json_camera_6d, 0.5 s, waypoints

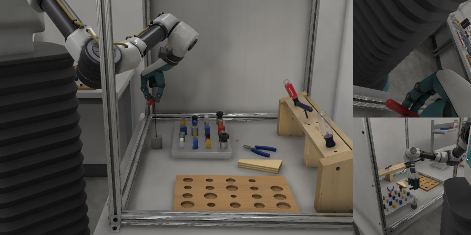R -73 -62 1316, 3 94 35, -90 -13 42, 8, tips 15 35 124, 24 57 125, 7 58 125, -10 40 62, -21 40 56. Base. Camera 1315, -1 -95 -32
{"arm": {"position": [-0.073, -0.062, 1.316], "rotation": [-0.441, 0.326, -0.836, -0.897, -0.126, 0.424], "gripper": 0.008, "thumb": [0.015, 0.035, 0.124], "index": [0.024, 0.057, 0.125], "middle": [0.007, 0.058, 0.125], "ring": [-0.010, 0.040, 0.062], "little": [-0.021, 0.040, 0.056]}, "base": [0.000, 0.000, 0.000]}

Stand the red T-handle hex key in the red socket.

{"arm": {"position": [-0.073, -0.082, 1.308], "rotation": [-0.441, 0.326, -0.836, -0.897, -0.126, 0.424], "gripper": 0.000, "thumb": [0.017, 0.048, 0.121], "index": [0.022, 0.050, 0.124], "middle": [0.006, 0.052, 0.123], "ring": [-0.010, 0.041, 0.057], "little": [-0.021, 0.041, 0.052]}, "base": [0.000, 0.000, 0.000]}
